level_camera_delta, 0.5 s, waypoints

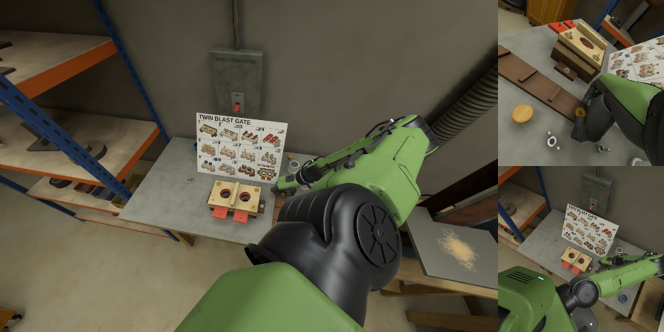R 158 711 390, 0 100 0, -99 0 17, 16, tips 17 25 106, 17 69 107, 6 43 74, -10 40 66. Base. Head -49 52. Camera 724, 0 78 62, 100 0 0

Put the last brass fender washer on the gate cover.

R500501500500500500493t500505500i500495500m500500500r500500500 B500500500
